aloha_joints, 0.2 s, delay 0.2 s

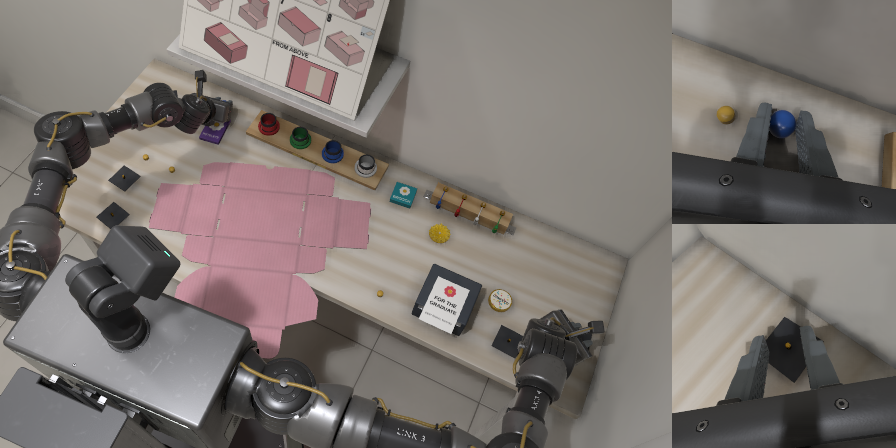R joints 83 90 -93 92 -43 -32 -56, 486 -768 843, 53 -51 -67, -69 -72 0, 31. L joints 78 30 -88 71 -39 -38 -65, 794 266 798, 76 5 -65, 6 -100 0, 24. Torso joints 602. Camera -146 -412 2138, 46 16 -87, 38 -93 3
[1.368, 0.530, -1.535, 1.238, -0.674, -0.657, -1.137, 0.22, 1.455, 1.578, -1.616, 1.607, -0.750, -0.558, -0.972, 0.28, 0.602]

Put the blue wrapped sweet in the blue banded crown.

[1.383, 0.535, -1.522, 1.256, -0.708, -0.663, -1.122, 0.19, 1.455, 1.579, -1.617, 1.607, -0.749, -0.558, -0.973, 0.28, 0.602]
